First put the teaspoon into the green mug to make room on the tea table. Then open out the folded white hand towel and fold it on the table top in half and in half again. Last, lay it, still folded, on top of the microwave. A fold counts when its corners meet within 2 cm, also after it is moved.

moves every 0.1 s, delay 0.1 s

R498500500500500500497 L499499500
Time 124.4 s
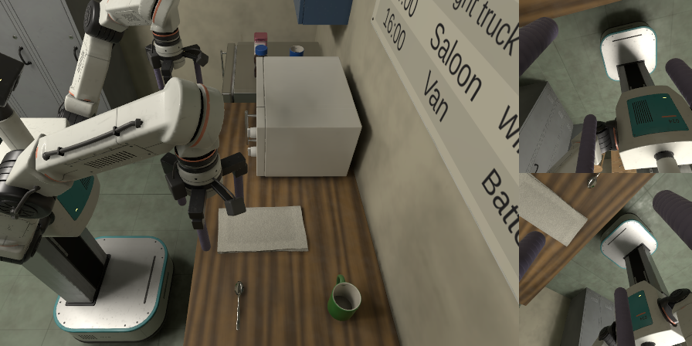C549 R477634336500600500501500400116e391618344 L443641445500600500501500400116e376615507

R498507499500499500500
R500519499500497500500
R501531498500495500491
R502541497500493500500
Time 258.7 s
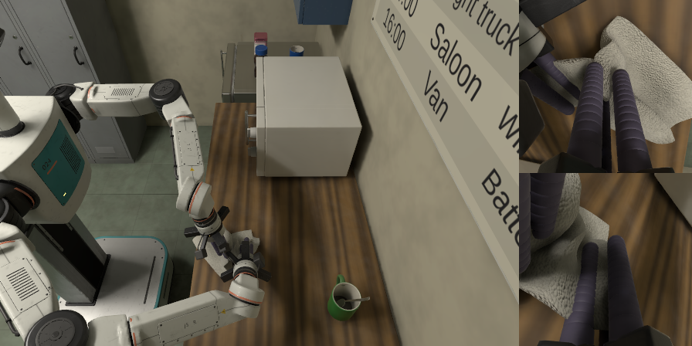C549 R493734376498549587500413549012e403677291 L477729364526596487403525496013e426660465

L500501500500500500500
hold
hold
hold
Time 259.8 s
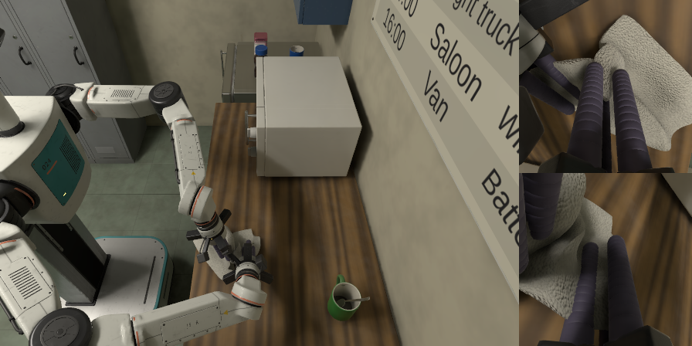C549 R493734376499550587499413550012e403677291 L477730364526596487403526495015e426660464

hold
L499498502500500500506
R500499501 L498498502
R502498502500501499500 L497498501
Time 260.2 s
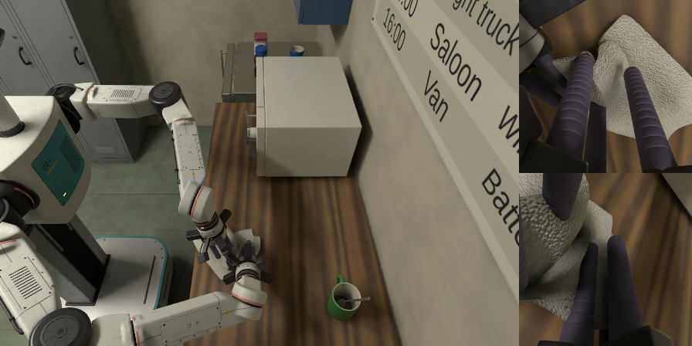C549 R493734376498550587499413550012e403677291 L477730364526596487403526495038e426660465

R504495502500501497500 L494492501
R507491501501500494500 L492483503500500500506
R515488501501500490500 L487476508e499489511
R523487501501500487500 L480473513500500500511e499486516
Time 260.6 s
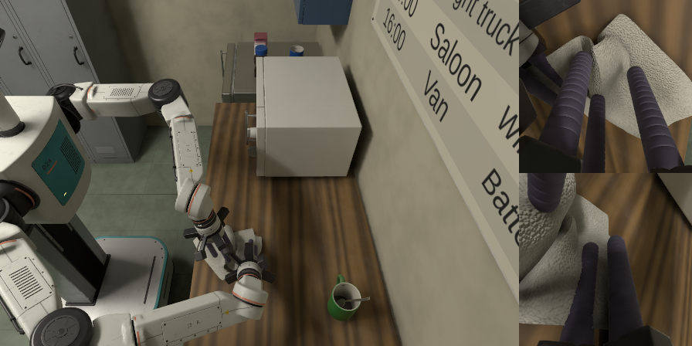C549 R496732376502548587494413549012e404677292 L474725365526596487403526495044e426655467

R530489503500500488500 L474481517e499487520
R535494503499501490500 L472492520500500500505e499491523
R531497503498501492500 L476499518e499495520
R521498502498501494500 L483500513
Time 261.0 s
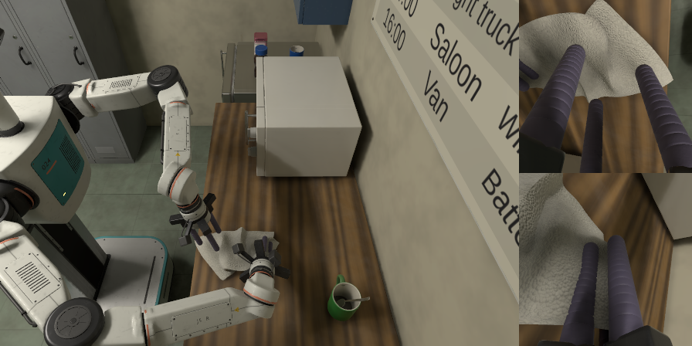C549 R511729377510548587480415549012e410678300 L463719372527595487404526495060e425650478

R510498500 L490499507
R502498500
L498499501
hold
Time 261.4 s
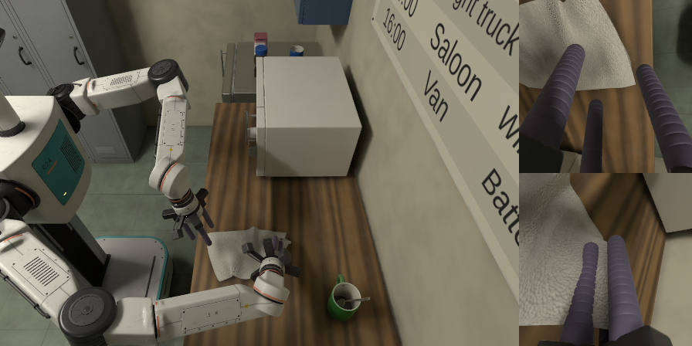C549 R515728377512548587477416550012e412678302 L460719374526596487404526495060e425649479

hold
hold
L505508501502496501500
L511517500504491501504
L514523498504488502500e502510475
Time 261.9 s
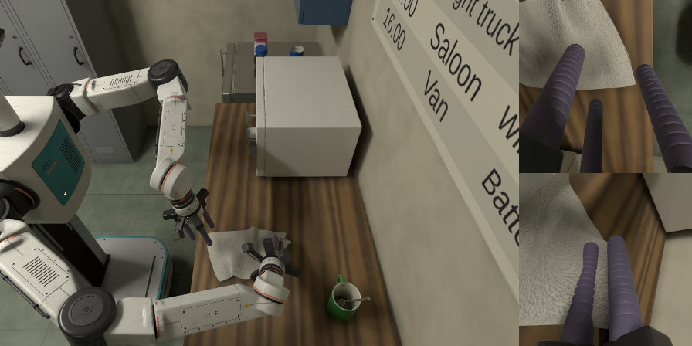C549 R515728377512548587477416550012e412678302 L462722375526596490404525491060e425649475

L516525498505486502506e501513472
L517526499505486502500e500514469
L515525499505487502500e499516470
L510522500504491501500
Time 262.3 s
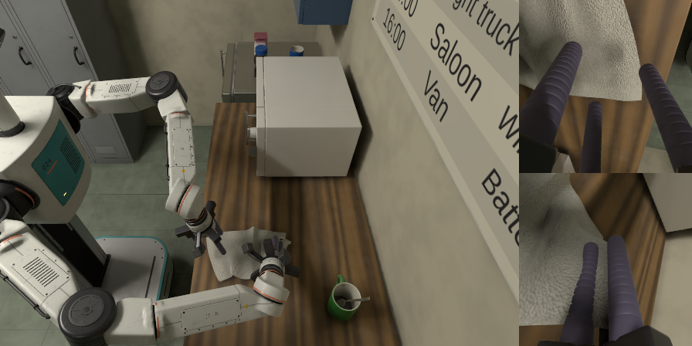C549 R515728377512548587477416550012e412678302 L470733373523597503406522473066e425655462

L505520500502495500500
L502516501
R498500501 L499512501
R499504498498500503500 L494506500500504500500
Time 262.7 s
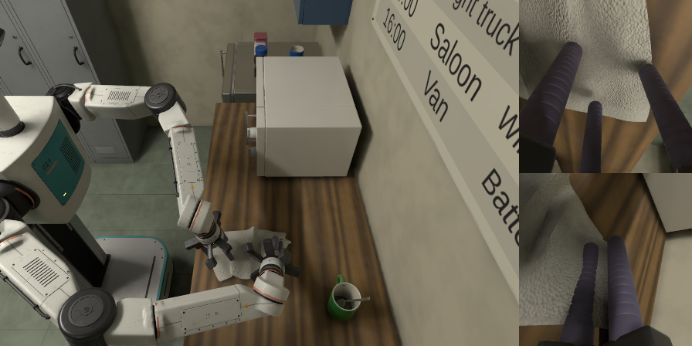C549 R515728377512548587477416550012e412678302 L472742373521597508408523467066e425658459

R500509495495501507500 L489502499500509500500e502508504
R500512494494501508500 L486501499500511500500
R500512494494501509500 L486501500500512500500
R500512493493501509500 L487501499500512500500
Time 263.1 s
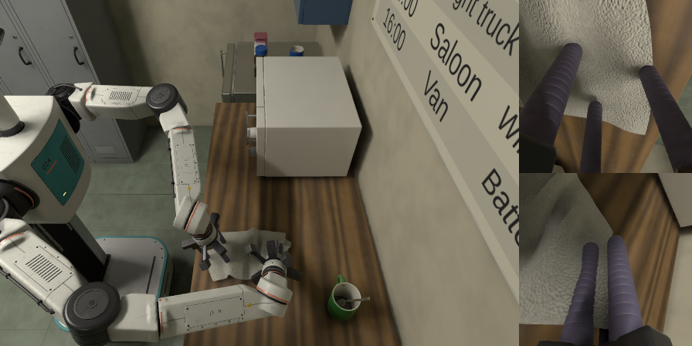C549 R515733374508555583486418555012e415677307 L468743372522597505405523479066e426659462

R499511494493500508500 L486501498500512501500
R499511494494500508500 L487501498500511500500
R499509494495501507500 L488501499500510500500e501507506
R499505497496501504500 L492501500e501508504
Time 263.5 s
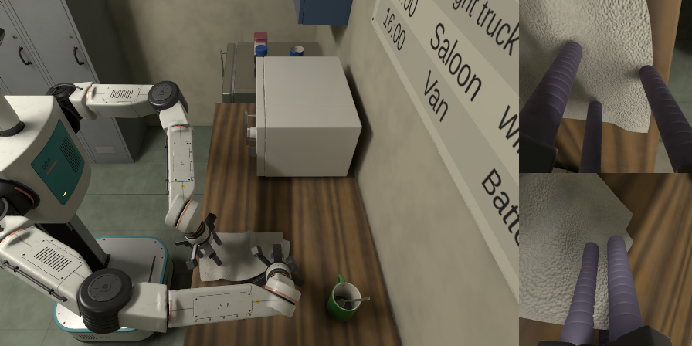C549 R516739371501562578497422562012e419677314 L464743371523597501403523496066e426659464

hold
R498498501 L497501501
hold
R498498501500500500500
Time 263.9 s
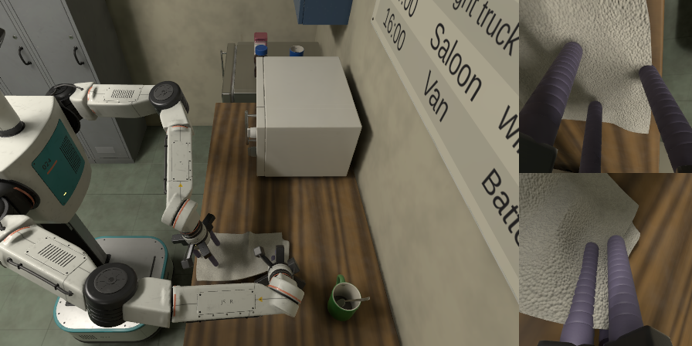C549 R516740371500564577499423564012e419677315 L462743371523597501403523499066e426660465

hold
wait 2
R498498501500500500514
R498497501500500500522
R498495501
